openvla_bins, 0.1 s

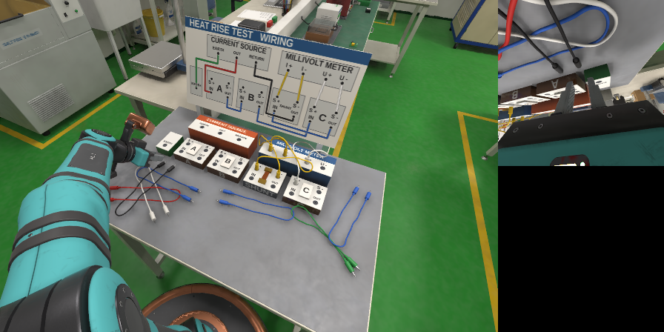R -327 -36 840, 35 5 93, -84 -42 34, 26. Camera 1484, 2 -65 -76

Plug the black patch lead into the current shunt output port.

128 129 129 128 128 128 60
